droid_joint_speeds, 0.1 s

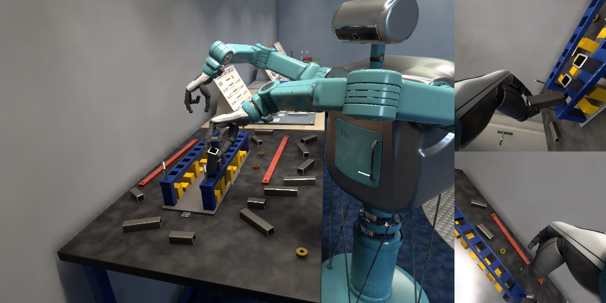R joints 145 64 -118 103 -103 79 -117, 553 -392 222, 0 0 -100, 90 -43 0, 28, tips 15 17 124, 15 77 125, 6 43 74. L joints 119 9 -101 96 -137 69 -120, 607 -47 182, 51 19 -84, -75 58 -32, 8, tips 15 -34 124, 15 -67 125, 6 -45 63. Torso joints 228. Base. Camera 818 674 502, -30 -87 -39, -93 36 -8

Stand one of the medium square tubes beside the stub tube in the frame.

[0.00, 0.01, 0.00, 0.00, 0.00, 0.00, -0.01, 0.71, 0.000, 0.000, 0.000, 0.000, 0.000, 0.000, 0.000, 0.000, 0.000, -0.06, 0.02, 0.01, -0.01, -0.02, -0.07, 0.07, 1.00, 0.000, 0.000, 0.000, 0.000, 0.000, 0.000, 0.000, 0.000, 0.000, 0.000, 0.000, 0.000, 0.00]
